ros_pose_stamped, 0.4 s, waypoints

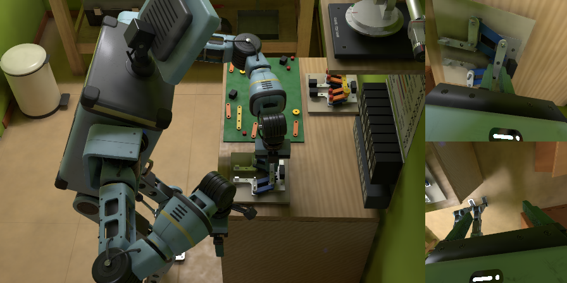R 329 -383 221, 0 0 -100, 0 -100 0, 110. L 477 -35 68, 0 0 -100, 100 1 0, 15. Base. Camera 417 -1182 1563, -7 64 -76, 100 5 -5
right_pose: {position: {x: 0.3289, y: -0.3832, z: 0.2215}, orientation: {x: -1.000, y: 0.000, z: 0.000, w: 0.000}}
right_gripper: {position: 0.1100}
left_pose: {position: {x: 0.4769, y: -0.0352, z: 0.0678}, orientation: {x: 0.705, y: 0.709, z: 0.001, w: 0.002}}
left_gripper: {position: 0.0148}
base: {forward: 0.0000, left: 0.0000, turn_left: 0.000}

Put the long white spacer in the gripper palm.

left_pose: {position: {x: 0.4768, y: -0.0353, z: 0.0488}, orientation: {x: 0.705, y: 0.709, z: 0.001, w: 0.001}}
left_gripper: {position: 0.0000}
base: {forward: -0.0001, left: 0.0001, turn_left: 0.000}
